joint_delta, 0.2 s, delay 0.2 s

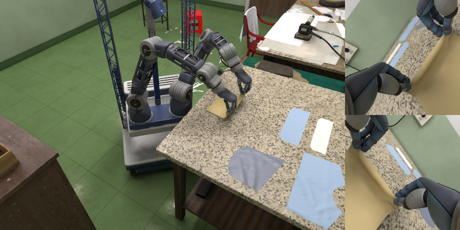R joints -72 15 -31 89 21 36 -18, 567 294 820, 7 9 -99, 63 77 11, 0, tips 13 32 105, 18 45 106, 5 43 106, -11 39 102. L joints -47 -53 -50 120 113 -65 -136, 460 409 821, 9 6 -99, -82 -57 -11, 0, tips 12 -32 105, 19 -44 106, 2 -42 105, -11 -39 102. Torso joints 144. Camera 1387 -137 1602, -72 13 -68, 20 98 -3

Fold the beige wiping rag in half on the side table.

R431366489693404340559500t505539476i498477488m499487492r500500500 L563410625631449478587500t506462478i496524487m502512493r500500500
